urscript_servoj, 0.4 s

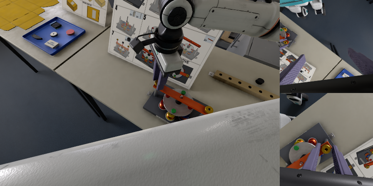R joints 80 41 -79 118 85 -97 165, 384 -146 117, 0 0 -100, 100 2 0, 35. L joints 143 31 -102 77 -48 116 -129, 398 189 483, 0 0 -100, 0 100 0, 128. Torso joints 407. Base. Head -14 60. Camera 135 -16 509, 49 -12 -87, -24 -97 0
servoj([1.3886, 0.7217, -1.3813, 2.0678, 1.4826, -1.6934, 2.8832]) # right
rq_move(185) # right
servoj([2.5031, 0.5419, -1.7807, 1.3358, -0.8360, 2.0179, -2.2589]) # left
rq_move(0) # left
set_torso([0.407])
set_base([0.000, 0.000, 0.0000])
set_head([-0.2374, 1.0472])

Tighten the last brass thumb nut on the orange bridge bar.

servoj([1.3915, 0.7215, -1.3786, 2.0659, 1.4863, -1.6963, 2.8817]) # right
set_base([0.000, 0.000, -0.0004])
